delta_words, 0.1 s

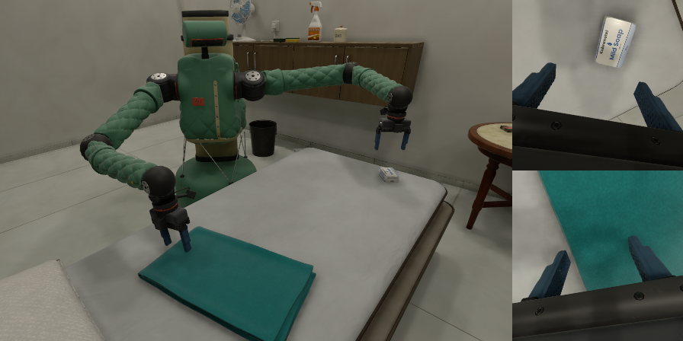R -250 570 670, 12 99 -7, 85 -14 -51, 75. L 562 452 1131, 0 100 0, 100 0 -4, 100. Camera 614, -1 44 90, 100 2 0

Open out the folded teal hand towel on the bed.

R down 14 near 1 tipaway 0 L right 0
